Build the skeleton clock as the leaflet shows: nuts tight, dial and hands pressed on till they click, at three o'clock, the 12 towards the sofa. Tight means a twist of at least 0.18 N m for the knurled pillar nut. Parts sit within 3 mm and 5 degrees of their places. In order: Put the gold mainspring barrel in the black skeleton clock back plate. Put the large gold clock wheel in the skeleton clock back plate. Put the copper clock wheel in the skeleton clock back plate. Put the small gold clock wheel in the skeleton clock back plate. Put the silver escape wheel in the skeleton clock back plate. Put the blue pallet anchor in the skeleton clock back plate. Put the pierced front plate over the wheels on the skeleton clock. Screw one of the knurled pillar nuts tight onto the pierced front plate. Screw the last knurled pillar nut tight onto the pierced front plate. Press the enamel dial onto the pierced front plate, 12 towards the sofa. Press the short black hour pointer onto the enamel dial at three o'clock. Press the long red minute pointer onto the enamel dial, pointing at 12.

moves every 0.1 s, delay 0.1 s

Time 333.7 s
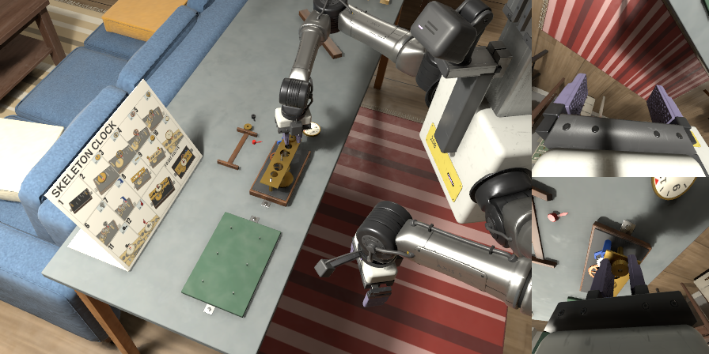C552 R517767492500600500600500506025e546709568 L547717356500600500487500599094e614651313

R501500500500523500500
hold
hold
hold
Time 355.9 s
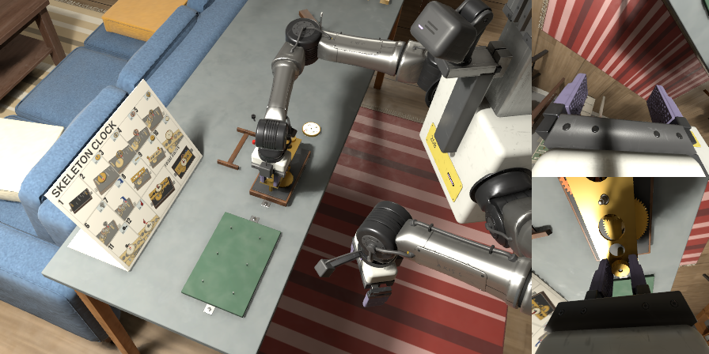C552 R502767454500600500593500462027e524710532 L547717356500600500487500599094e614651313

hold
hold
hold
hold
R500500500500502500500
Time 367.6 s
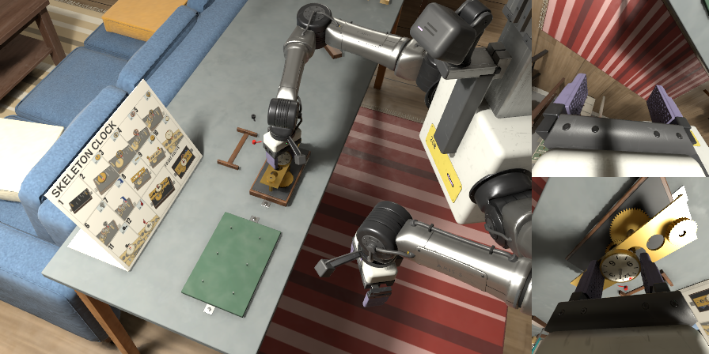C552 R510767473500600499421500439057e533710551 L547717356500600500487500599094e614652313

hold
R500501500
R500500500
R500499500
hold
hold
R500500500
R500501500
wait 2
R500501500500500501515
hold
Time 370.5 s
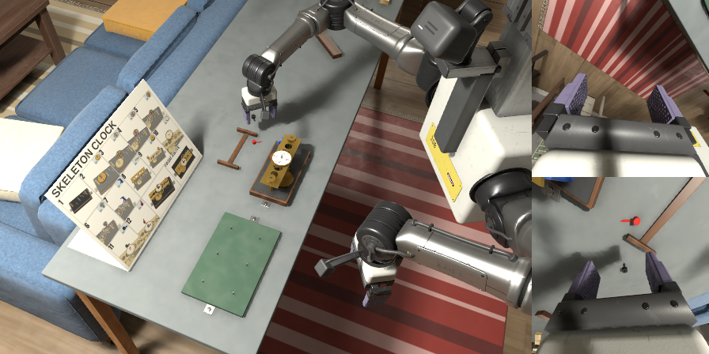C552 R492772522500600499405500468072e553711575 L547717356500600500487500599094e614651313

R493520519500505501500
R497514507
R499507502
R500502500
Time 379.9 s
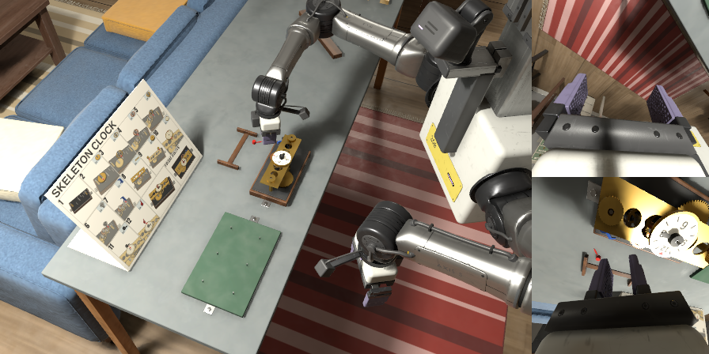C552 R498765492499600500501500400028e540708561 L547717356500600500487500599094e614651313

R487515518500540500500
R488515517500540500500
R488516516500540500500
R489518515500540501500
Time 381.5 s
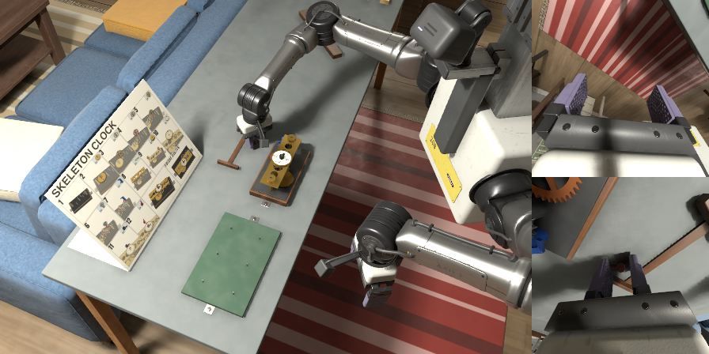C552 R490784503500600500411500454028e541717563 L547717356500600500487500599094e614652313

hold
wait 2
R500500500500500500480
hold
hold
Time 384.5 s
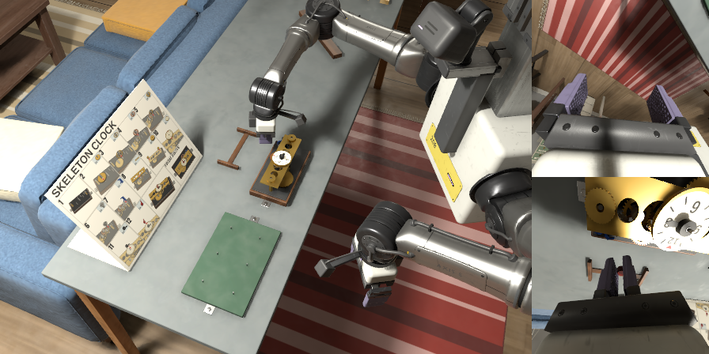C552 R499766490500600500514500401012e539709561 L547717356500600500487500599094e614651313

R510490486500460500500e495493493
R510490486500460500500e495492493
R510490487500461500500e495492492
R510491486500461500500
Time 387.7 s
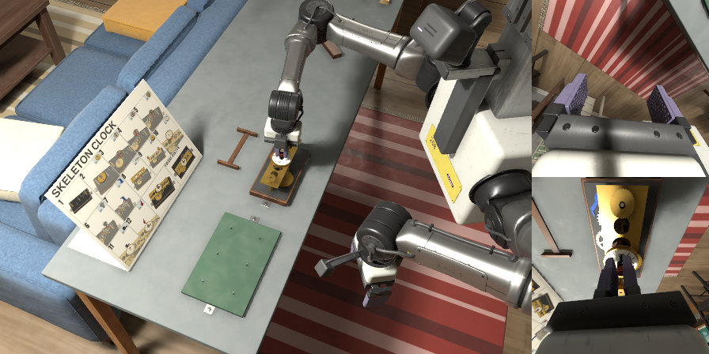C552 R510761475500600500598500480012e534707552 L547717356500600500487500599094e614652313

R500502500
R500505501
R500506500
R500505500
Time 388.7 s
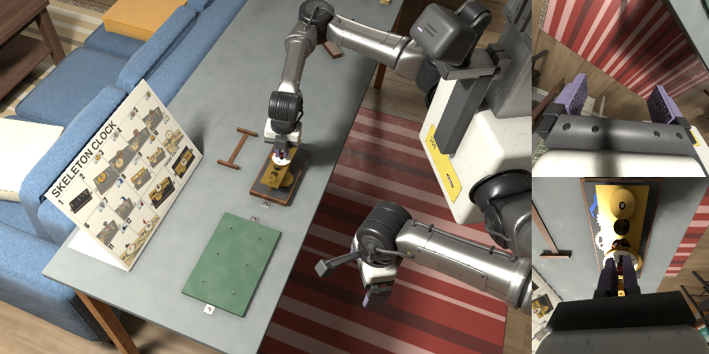C552 R510763475500600500598500480012e534707552 L547717356500600500487500599094e614652313

R500499500
hold
hold
hold
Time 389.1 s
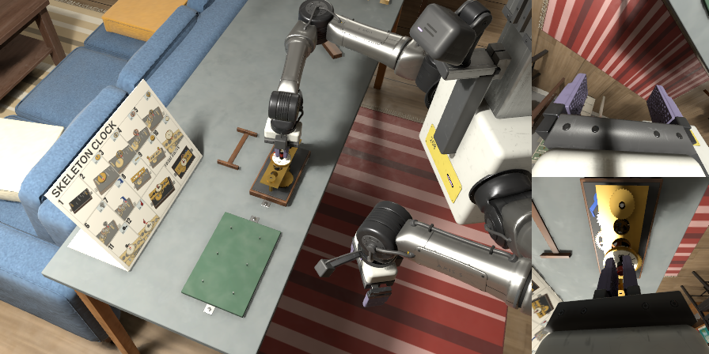C552 R510762475500600500598500480012e534707552 L547717356500600500487500599094e614652313

R500499500
R500497500
R500497500
hold
R500502500
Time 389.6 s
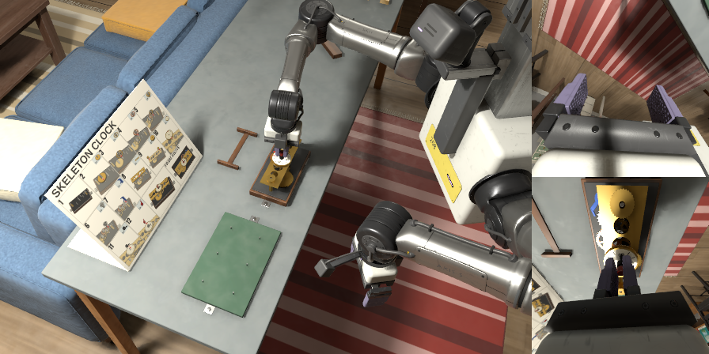C552 R510761475500600500598500480012e534707552 L547717356500600500487500599094e614652313

R500505500
R500506500e499499498
R500506500
hold
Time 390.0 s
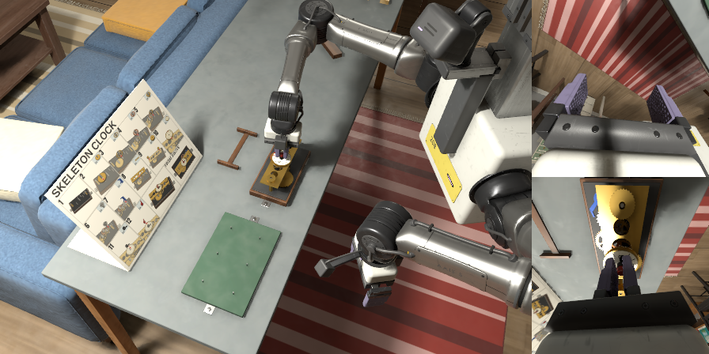C552 R510763475500600500598500480012e534706552 L547717356500600500487500599094e614651313

hold
hold
R500502501
R500500501
hold
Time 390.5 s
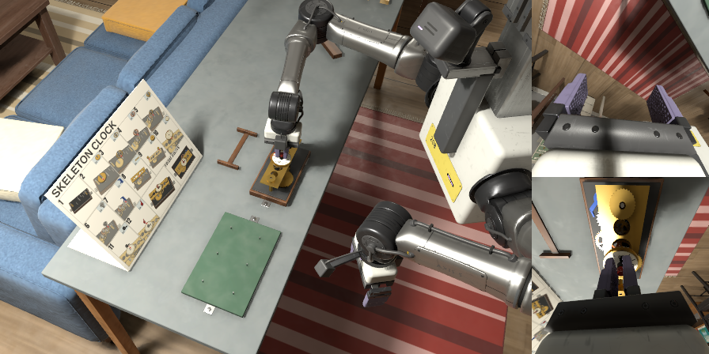C552 R510763475500600500598500481012e534707552 L547717356500600500487500599094e614652313

hold
hold
hold
R500501500
hold
hold
hold
R500501501500500500535
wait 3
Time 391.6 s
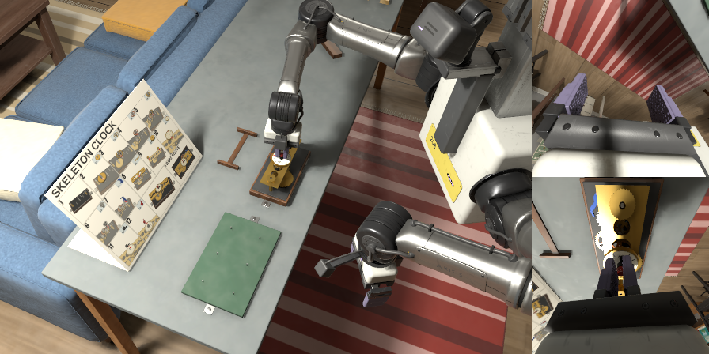C552 R510763475500600500598500481012e534707552 L547717356500600500487500599094e614652313

hold
hold
hold
hold
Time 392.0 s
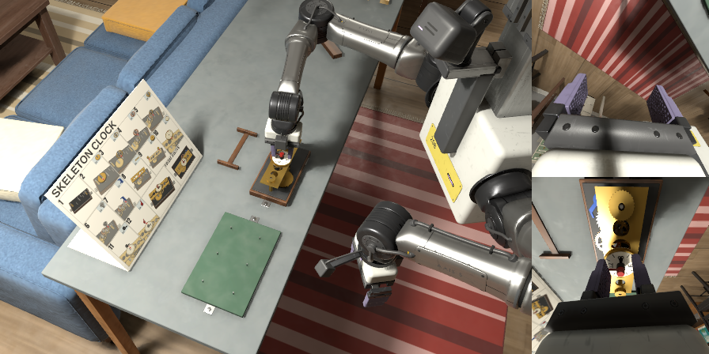C552 R510763475500600500598500481044e534707553 L547717356500600500487500599094e614652313

hold
hold
R500499500
R500494499
R500487499
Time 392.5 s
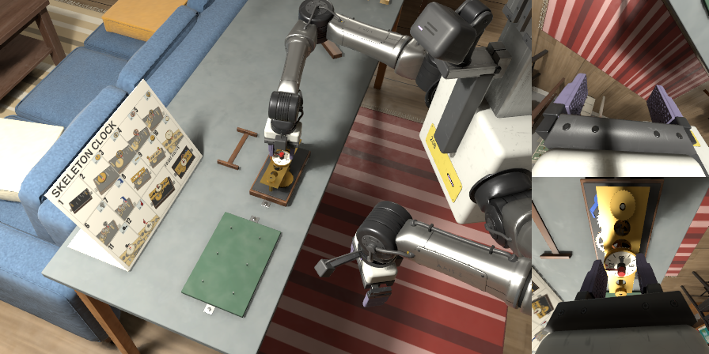C552 R510763475500600500598500480047e534706553 L547717356500600500487500599094e614652313

R500480500
R501471500
R500463500
R500459500
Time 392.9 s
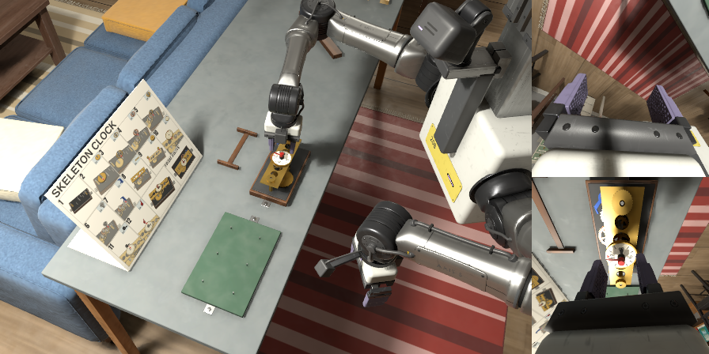C552 R510753475500600500598500480047e534701553 L547717356500600500487500599094e614652313

R500461500
R500469500
R500478499e501486498
R500487499
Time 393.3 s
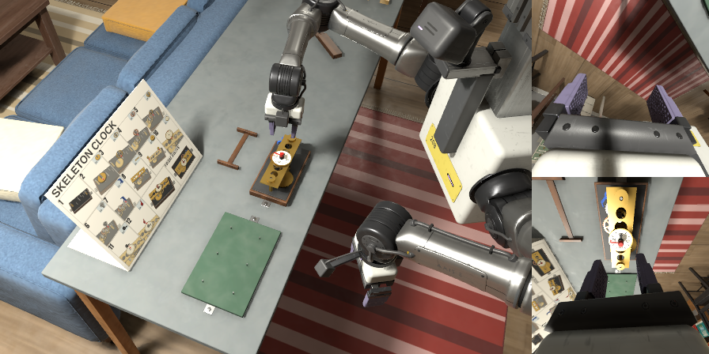C552 R510738475500600500598500480047e535695553 L547717356500600500487500599094e614651313

hold
hold
hold
hold
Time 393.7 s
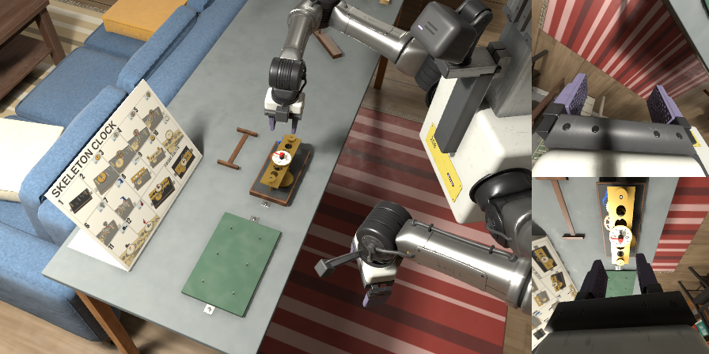C552 R510736475500600500598500480047e535693552 L547717356500600500487500599094e614651313

hold
hold
hold
hold
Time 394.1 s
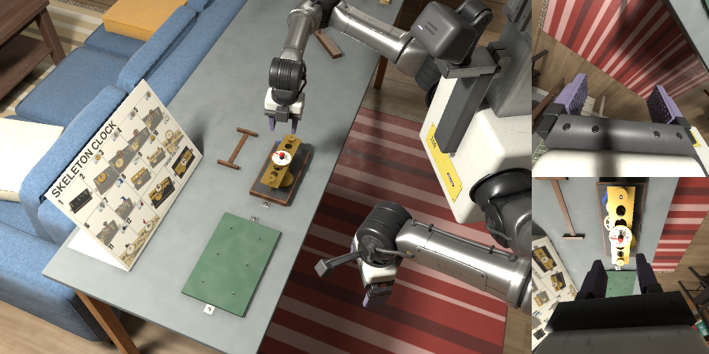C552 R510736475500600500598500480047e535693552 L547717356500600500487500599094e614651313

hold
hold
hold
hold
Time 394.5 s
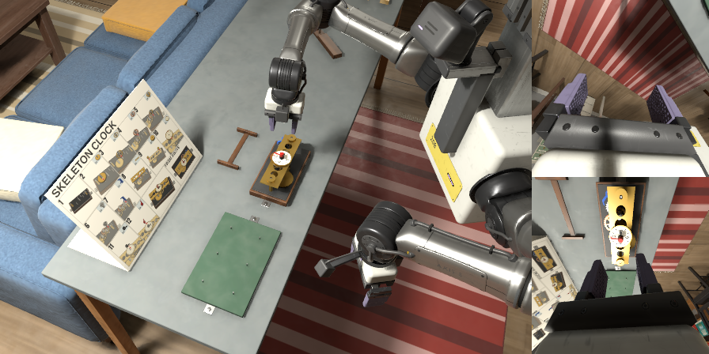C552 R510736475500600500598500480047e535693552 L547717356500600500487500599094e614651313

done
